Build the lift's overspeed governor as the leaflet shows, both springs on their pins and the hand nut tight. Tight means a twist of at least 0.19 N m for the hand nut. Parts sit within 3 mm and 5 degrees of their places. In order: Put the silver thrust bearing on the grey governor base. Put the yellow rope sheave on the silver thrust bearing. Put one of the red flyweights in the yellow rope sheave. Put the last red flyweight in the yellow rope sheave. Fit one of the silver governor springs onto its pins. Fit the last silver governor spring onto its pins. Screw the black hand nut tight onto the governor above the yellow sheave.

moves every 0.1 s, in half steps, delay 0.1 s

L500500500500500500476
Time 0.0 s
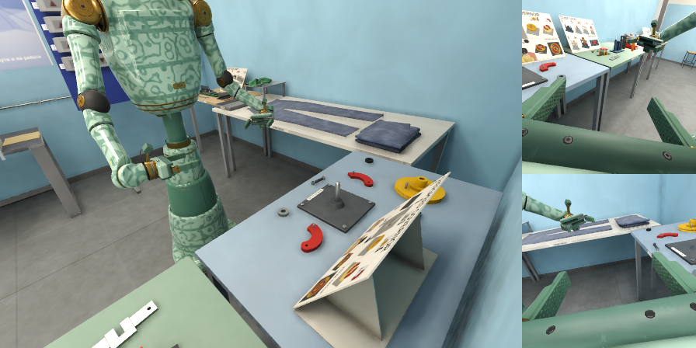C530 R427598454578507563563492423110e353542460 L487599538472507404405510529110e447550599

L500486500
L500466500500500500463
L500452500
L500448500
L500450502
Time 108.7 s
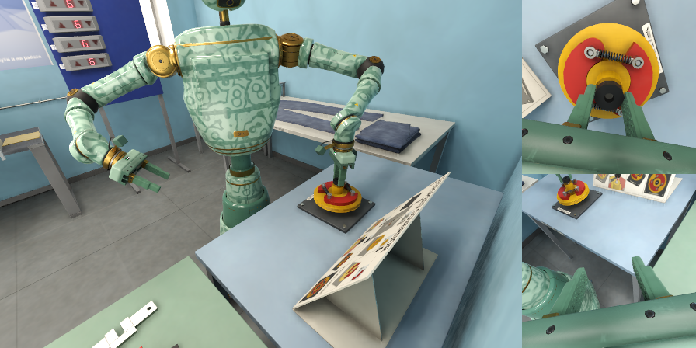C530 R421593403582557496496500400061e340541465 L562620434500600500501500600036e598536489

L500500502500612502500
L500500502500612502500
L500500502500612502500
L500500502500612502500
L500500502499612504500e500496500
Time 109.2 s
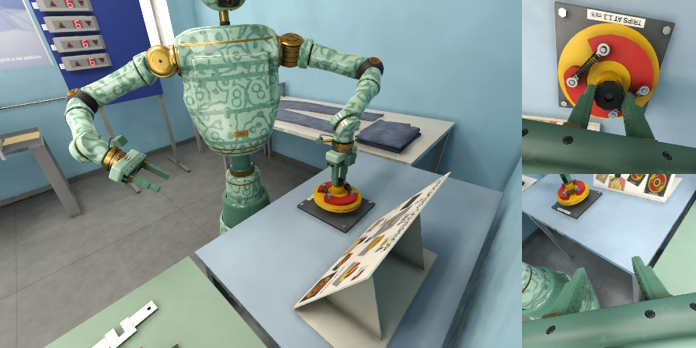C530 R421593403582557496496500400061e340541465 L561620433501600500579499561036e598537489

L502500502501612504500
L501500504501612504500
L501500504502612502500
L502500502502612502500
L502500502502612502500
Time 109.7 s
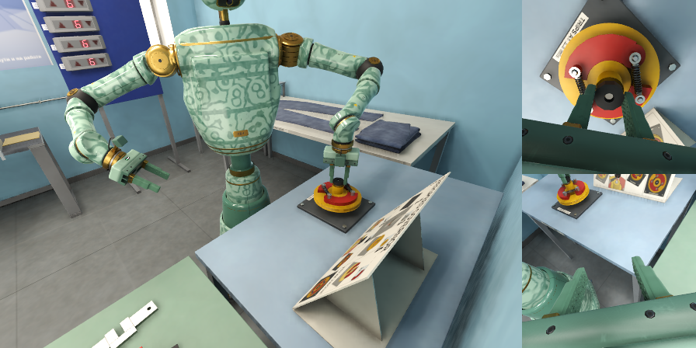C530 R421593403582557496496500400061e340541465 L561620433501600500590499456036e598537490

L502500502502612502500
L504500503502612502500
L504500503504612503500
L504500503502610502500e501494496
L504500503502610500500
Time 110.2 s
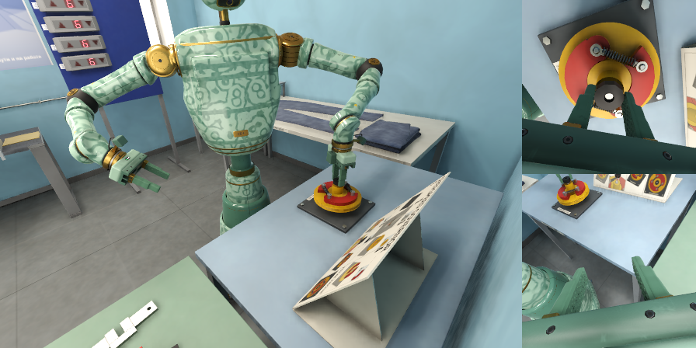C530 R421593403582557496496500400061e340541465 L561620434500600499510499401036e598538490

L504500501502612500500
L504500501502612500500
L504500501500610500500
L502500500500610500500
L502500500500612500500
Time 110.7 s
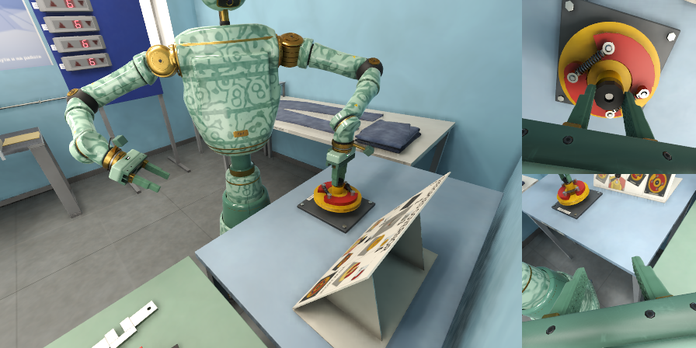C530 R421593403582557496496500400061e340541465 L561620434500600500422500438036e598538490

L502500500500612502500
L502500500500612502500
L502500500500610502500
L502500500500610502500
L500500500502604502514
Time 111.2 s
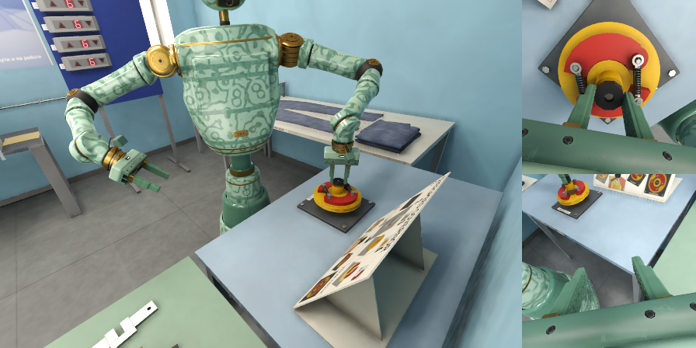C530 R421593403582557496496500400061e340541465 L561620434501600500406501534036e598538490

L500500500502566502510
L500498500502526502500
hold
L500498500500492502500e501492496
L500500500500456500500
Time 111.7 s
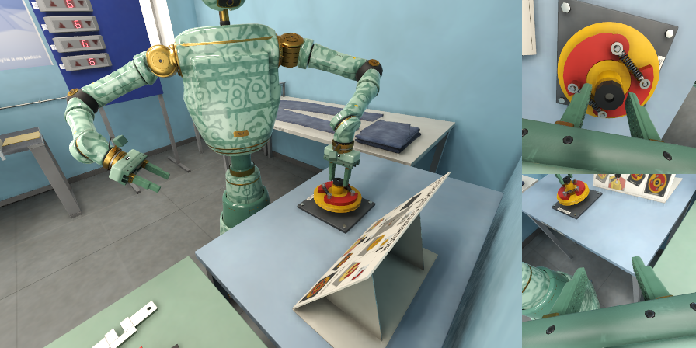C530 R421593403582557496496500400061e340541465 L562620434500600501434500575046e598539490

L500500500500418498500
L500500502500398498500
L500498502500394498500
L500498500500394500500
L500500500500394498500
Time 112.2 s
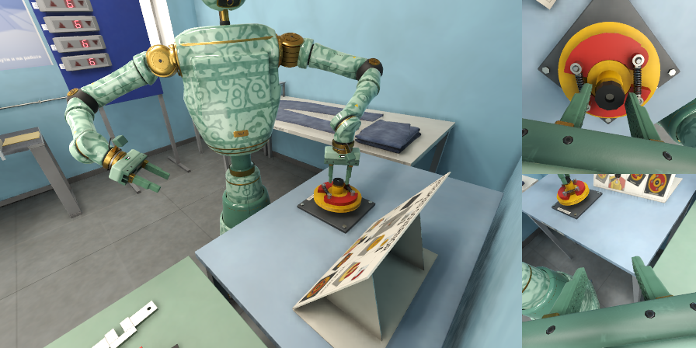C530 R421593403582557496496500400061e340541465 L562620434500600501401500516046e598538490

L500500500500394498500
L500500502500394498500
L500500502500394498500
L500500500500394498500
L500498500500394498500e501494496
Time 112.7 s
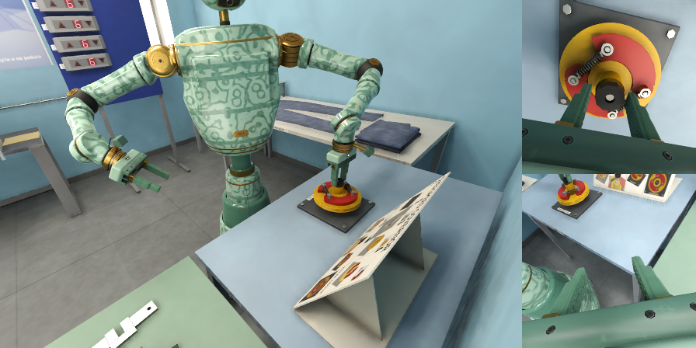C530 R421593403582557496496500400061e340541465 L562620434500600500424500434046e598538490

L500498500500394498500
L500498500500394498500
L500500500500394500500
L500500502500394500500
L500500502500394498500
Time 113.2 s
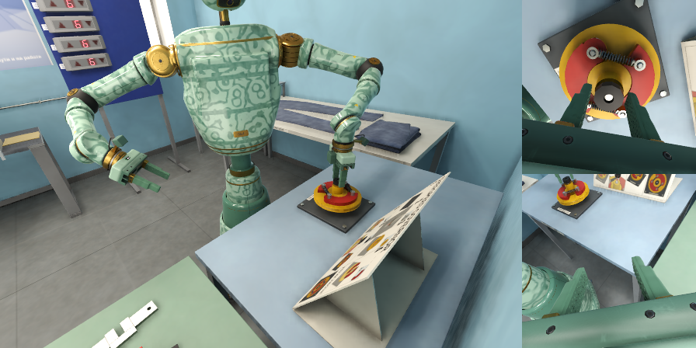C530 R421593403582557496496500400061e340541465 L561620434500600500520500402046e598537490

L500500500500394498500
L500500500500394498500
L500498500500394500500
L500498502500394500500e501492496
L500500502500394498500
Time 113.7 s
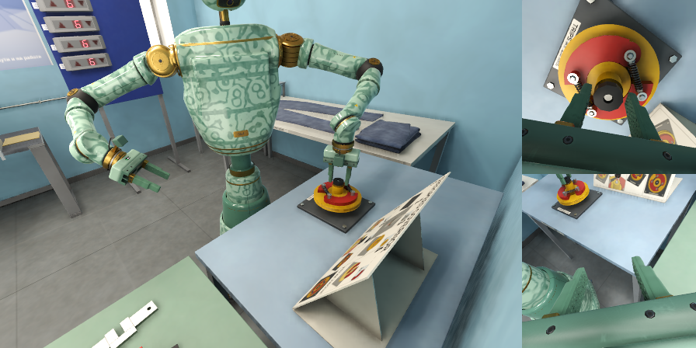C530 R421593403582557496496500400061e340541465 L562620434500600500588500452046e598538490

L500500500500394498500
L500500500500394500500
L500498500500394500500
L500498502500394500500
L500500500500402498500
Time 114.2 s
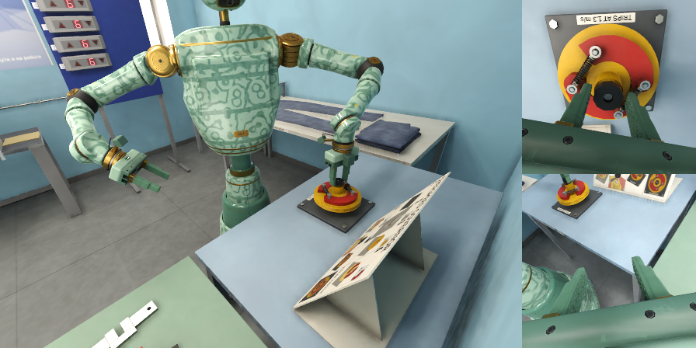C530 R421593403582557496496500400061e340541465 L562620434500600500584500554046e598537490

L500500500500436500500
hold
L500498502500496500500
L500500502500500500460
L500500500500500500460
